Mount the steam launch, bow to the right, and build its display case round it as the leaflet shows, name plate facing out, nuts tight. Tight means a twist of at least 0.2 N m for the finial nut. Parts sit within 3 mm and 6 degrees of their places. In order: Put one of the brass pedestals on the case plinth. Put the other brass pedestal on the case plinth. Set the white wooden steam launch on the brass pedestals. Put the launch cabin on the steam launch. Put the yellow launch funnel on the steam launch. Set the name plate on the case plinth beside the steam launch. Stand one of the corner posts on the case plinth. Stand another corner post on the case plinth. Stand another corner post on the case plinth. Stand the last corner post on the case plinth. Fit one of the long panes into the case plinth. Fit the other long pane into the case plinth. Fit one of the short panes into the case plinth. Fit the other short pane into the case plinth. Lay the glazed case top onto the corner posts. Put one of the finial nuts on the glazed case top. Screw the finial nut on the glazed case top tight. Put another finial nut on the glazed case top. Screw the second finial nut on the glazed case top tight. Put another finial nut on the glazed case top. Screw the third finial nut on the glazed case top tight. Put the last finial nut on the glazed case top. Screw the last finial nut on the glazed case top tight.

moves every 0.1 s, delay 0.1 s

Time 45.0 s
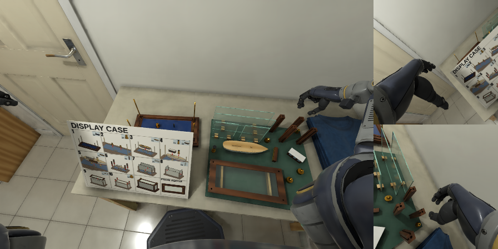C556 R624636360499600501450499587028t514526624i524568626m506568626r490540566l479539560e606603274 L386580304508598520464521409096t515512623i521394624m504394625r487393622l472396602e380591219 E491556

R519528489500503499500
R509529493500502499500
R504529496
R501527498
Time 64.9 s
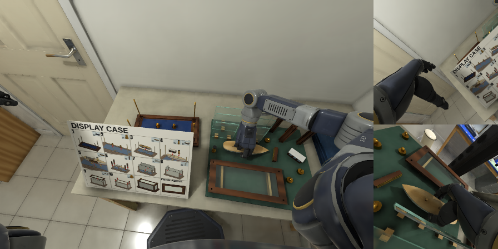C556 R562667331501599510489510401042t515521624i524577625m507577625r490540562l479540556e603584298 L386580304508598520464521409096t515512623i521394624m504394625r487393622l472396602e380591219 E491556

R501489499r500500497l500500498
R500488499
R500490499r500501498l500501498
R500493499
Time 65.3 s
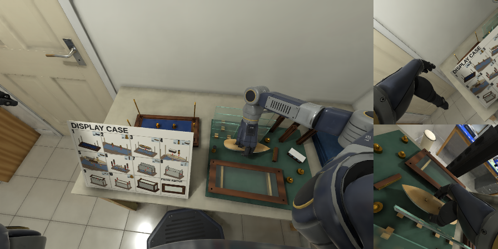C556 R562663331501599511489511401042t515520624i524577626m507577625r490540558l479540553e605582298 L386580304508598520464521409096t515512623i521394624m504394625r487393622l472396602e380591219 E491556

hold
R501498499r499501499l500501499
R501499499
hold
R500499499r500502499
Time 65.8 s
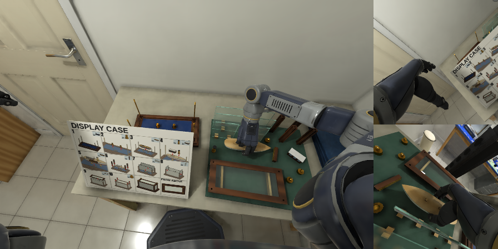C556 R563662331501599510489510401042t515520624i524577626m507577625r490541557l478542551e605581298 L386580304508598520464521409096t515512623i521394624m504394625r487393622l472396602e380591219 E491556

R500494499
R500487499
R500477499e504487501
R501469499e505482502
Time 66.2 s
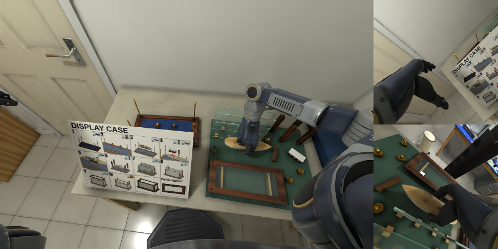C556 R562658331501599510489511401042t515520624i524577626m507577625r490543556l478542551e606580297 L386580304508598520464521409096t515512623i521394624m504394625r487393622l472396602e380591219 E491556

R501462499e506481500
R500457499e506480499
R500454499e505476500
R500453499e504465502
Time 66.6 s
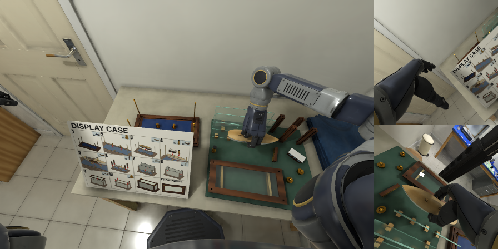C556 R562640331501599511489511401042t515520624i524577626m507577625r490543556l478542551e609572297 L386580304508598520464521409096t515512623i521394624m504394625r487393622l472396602e380591219 E491556

R501455499e502460503
R500459499e500461501
R500470499e499472500
R500482500e498485501
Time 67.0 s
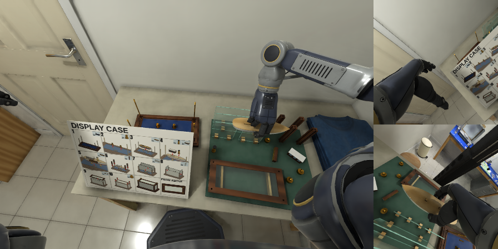C556 R562621331501599511489511401042t515520624i524577626m507577625r490543556l478542551e610555297 L386580304508598520464521409096t515512623i521394624m504394625r487393622l472396602e380591219 E491556

R501491500e498496502
hold
hold
hold
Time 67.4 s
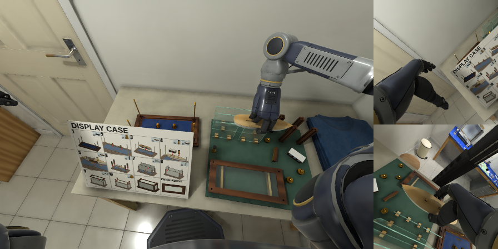C556 R562618331501599510489510401042t515520624i524577626m507577625r490543556l478542551e610551297 L386580304508598520464521409096t515512623i521394624m504394625r487393622l472396602e380591219 E491556

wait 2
B501503500
B503513501
R499499499 B506527501
B509540501
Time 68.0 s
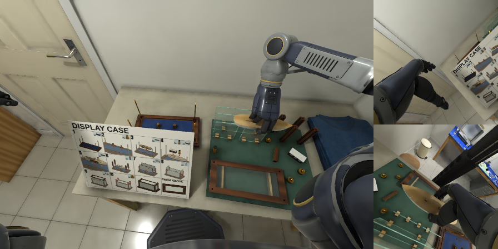C556 R562618331500599510489510401042t515520624i524577626m507577625r490543556l478542551e608551297 L385579304507598520464521409096t515512623i521394624m504394625r487393622l472396602e378591219 E491556

R492497499500500499500 B511549502
B511553503
B511552503
B510546502
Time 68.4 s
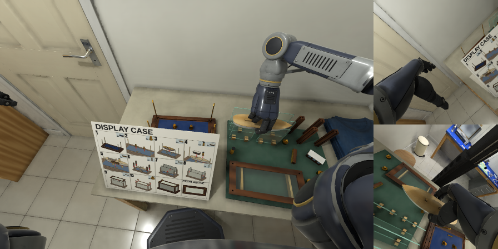C556 R562618331501599510489510401042t515520624i524577626m507577625r490543556l478542551e606551298 L385580304508598520465521409096t515512623i521394624m504394625r487393622l472396602e377591219 E491556

B508537502
B505525501
B502512500
hold
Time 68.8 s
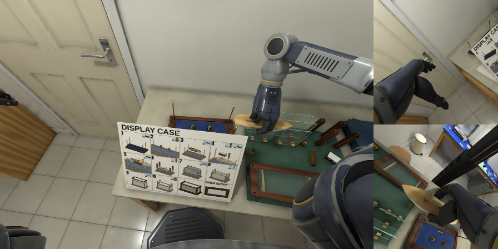C556 R563618331502599510489510401042t515520624i524577626m507577625r490543556l478542551e612551297 L387580304508598520464521409096t515512623i521394624m504394625r487393622l472396602e382591219 E492556

hold
hold
hold
hold
